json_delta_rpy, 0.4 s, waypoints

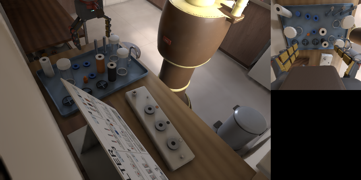R 628 -38 242, 0 0 -100, -100 -5 0, 132. Base. Camera 891 576 720, -42 -48 -77, -81 58 8

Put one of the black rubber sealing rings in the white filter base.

{"arm": {"position": {"x": -1.2, "y": -1.6, "z": 0.0}, "rotation": {"roll": 0.1, "pitch": -0.1, "yaw": 0.1}}, "base": {"forward": 18.9, "left": -7.5, "turn_left": 0.0}}
